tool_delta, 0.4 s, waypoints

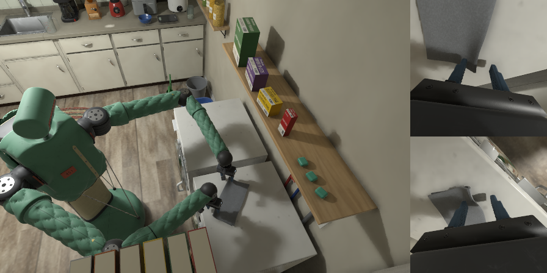R 76 1296 478, 16 98 -8, -89 18 43, 52. L 169 1295 676, 16 98 -8, -89 18 42, 52. Camera 1330, 2 79 61, 100 -2 0

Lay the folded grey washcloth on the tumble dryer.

R500498467 L500498468500500500500
